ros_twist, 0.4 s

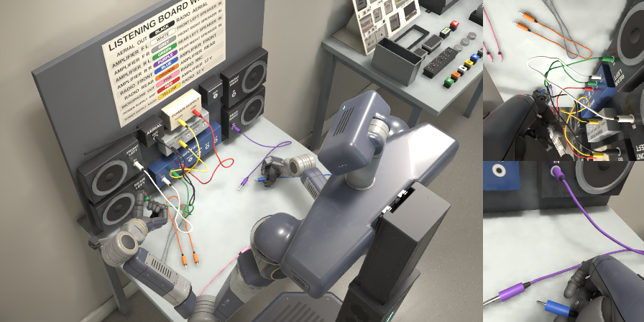R 454 -175 5, 19 39 -90, 79 -60 -9, 12, tips 17 28 106, 18 66 107, 6 43 74, -10 41 66, -22 39 60. L 490 272 329, 67 -73 12, 21 35 91, 12, tips 18 -28 106, 18 -67 108, 7 -44 74, -10 -40 66, -21 -39 59. Base. Camera -272 718 1571, 42 -45 -79, -71 -70 2

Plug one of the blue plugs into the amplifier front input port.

right_twist: {linear: {x: 0.001, y: -0.001, z: -0.013}, angular: {x: -0.01, y: 0.00, z: 0.00}}
right_gripper: {position: 0.012}
right_thumb: {thumb_x: 0.000, thumb_y: 0.000, thumb_z: 0.000}
right_index: {index_x: 0.000, index_y: 0.000, index_z: 0.000}
right_middle: {middle_x: 0.000, middle_y: 0.000, middle_z: 0.000}
right_ring: {ring_x: 0.000, ring_y: 0.000, ring_z: 0.000}
right_little: {little_x: 0.000, little_y: 0.000, little_z: 0.000}
left_twist: {linear: {x: 0.000, y: 0.000, z: 0.000}, angular: {x: 0.00, y: 0.00, z: 0.00}}
left_gripper: {position: 0.012}
left_thumb: {thumb_x: 0.000, thumb_y: 0.000, thumb_z: 0.000}
left_index: {index_x: 0.000, index_y: 0.000, index_z: 0.000}
left_middle: {middle_x: 0.000, middle_y: 0.000, middle_z: 0.000}
left_ring: {ring_x: 0.000, ring_y: 0.000, ring_z: 0.000}
left_little: {little_x: 0.000, little_y: 0.000, little_z: 0.000}
cmd_vel: {linear: {x: 0.000, y: 0.000}, angular: {z: 0.000}}
